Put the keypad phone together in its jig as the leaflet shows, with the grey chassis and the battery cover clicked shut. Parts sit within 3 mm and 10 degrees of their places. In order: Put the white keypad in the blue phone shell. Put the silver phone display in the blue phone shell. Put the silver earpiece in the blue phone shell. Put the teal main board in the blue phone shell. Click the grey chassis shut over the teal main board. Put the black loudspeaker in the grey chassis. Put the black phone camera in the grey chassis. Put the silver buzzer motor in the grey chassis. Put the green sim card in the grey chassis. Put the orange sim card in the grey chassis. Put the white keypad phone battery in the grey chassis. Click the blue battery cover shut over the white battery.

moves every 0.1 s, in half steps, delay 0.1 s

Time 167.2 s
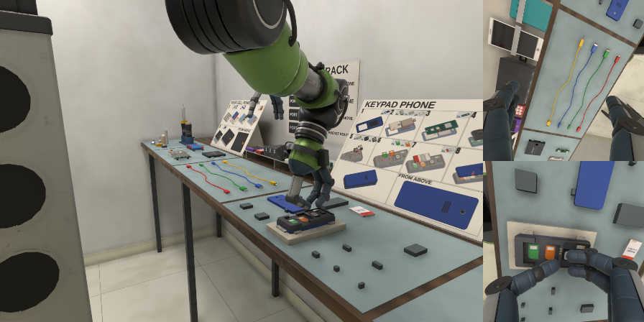C512 R537557398510599510573486566009t500486629i512512630m488513631e497474335 L522514512493600493426490433126t500575645i512426647m488426647e483421474

R525498514493454504500
R523496513493454504500
R524496511493454502500
R523496513495454503500
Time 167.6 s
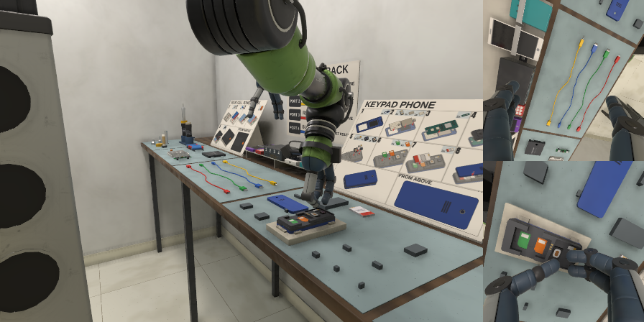C512 R541556400505600508554490584009t500486629i512512630m488513631e501473341 L522514512493600493426490433126t500575645i512426647m488426647e483421474

R523498513495454503500
R523498513496454501500
R522498511496454501500
R522496511496454499500
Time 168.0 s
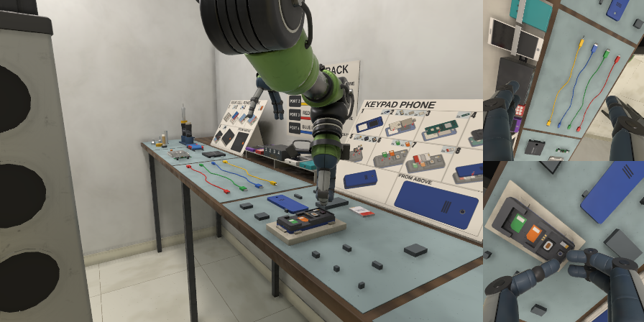C512 R545556403502600506530493595009t500486629i512512630m488513631e504472346 L522514512493600493426490433126t500575645i512426647m488426647e483421474

R522496511496454499500
R521496512496454499500
R520498510498454499500
R518498509498454499500
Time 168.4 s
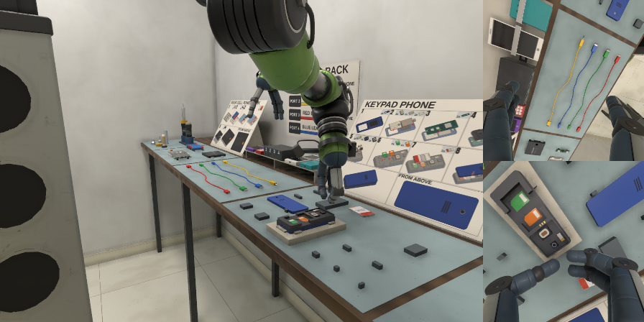C512 R548556404500600505507495600009t500486629i512512630m488513631e506472349 L522514512493600493426490433126t500575645i512426647m488426647e483421474

R518498509498454499500
R518498509498452499500
R518498509498452499500
R518498509498454499500
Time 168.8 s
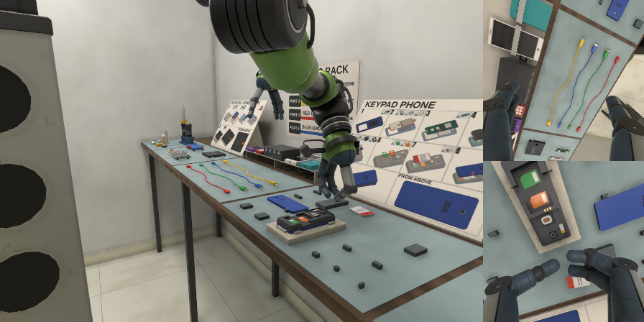C512 R552556407499600503477497597009t500486629i512512630m488513631e506471351 L522514512493600493426490433126t500575645i512426647m488426647e483421474

R518496509499454498500
R518496509499454498500
R518496509499454498500
R518496509499454498500
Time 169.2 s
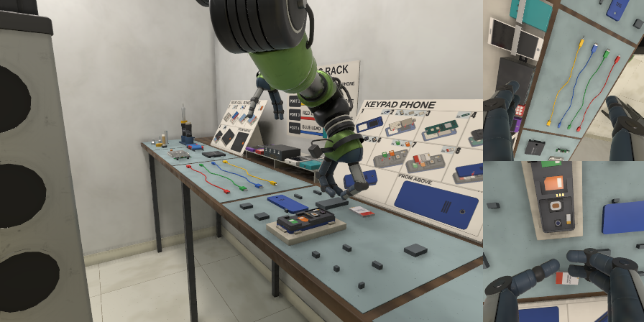C512 R555555408499600502452498588009t500486629i512512630m488513631e506471352 L522514512493600493426490433126t500575645i512426647m488426647e483421474

R518498511499454498500
R518498509499452498500
R518498509500452500500
R520498510501454498500
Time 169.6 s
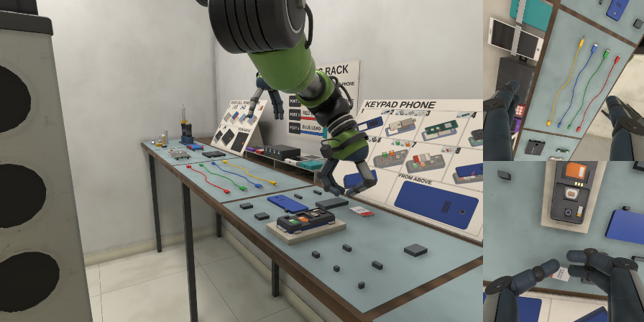C512 R558555410499600500430499572009t500486629i512512630m488513631e506471351 L522514512493600493426490433126t500575645i512426647m488426647e483421474

R520498510501454498500
R520498510501454498500
R520498510501454498500
R518498509501454498500
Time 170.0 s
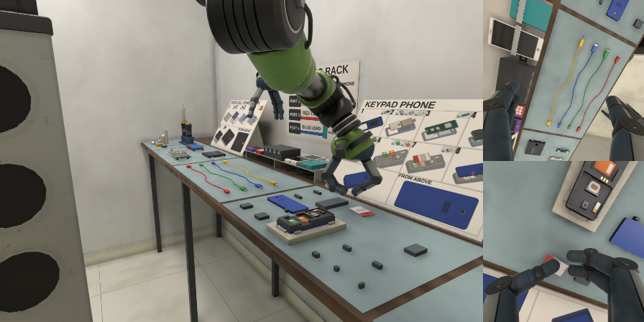C512 R562555412499600500414499551009t500486629i512512630m488513631e505472350 L522514512493600493426490433126t500575645i512426647m488426647e483421474

R518500509501454498500
R516500509501452498500
R516500509501454498500
R516500509501454498500
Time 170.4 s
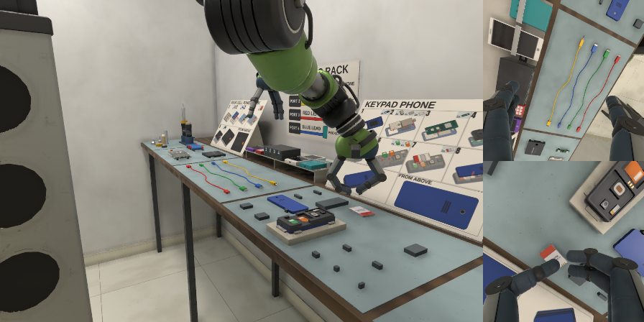C512 R565555414500600500403500526009t500486629i512512630m488513631e505472349 L522514512493600493426490433126t500575645i512426647m488426647e483421474

R516500509501454498500
R516504509501452498500
R514506508501454498500
R515512506501456498500
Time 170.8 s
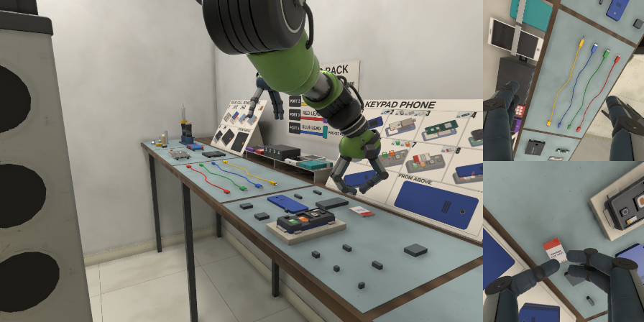C512 R568556416500600500400500499009t500486629i512512630m488513631e505472347 L522514512493600493426490433126t500575645i512426647m488426647e483421474

R515516506501458498500
R513524506500464500500
R511528505502470501500
R506528502502482501500
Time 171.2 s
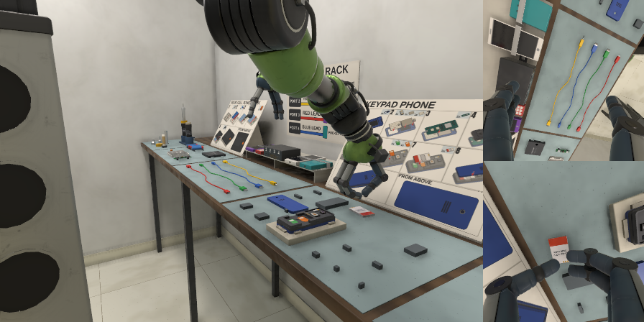C512 R570559417501600499403501476009t500486629i512512630m488513631e505472347 L522514512493600493426490433126t500575645i512426647m488426647e483421474

R502522501502490501500
R501514498
hold
R499502498
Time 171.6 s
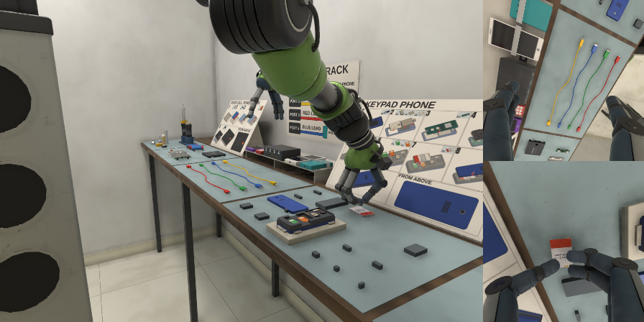C512 R571563418500600500405500470009t500486629i512512630m488513631e506472348 L522514512493600493426490433126t500575645i512426647m488426647e483421474

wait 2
R498500499t500491500i500509500m500508499
R498502499t500488500i500512500m500512499
R500504500m500511500
R501504498
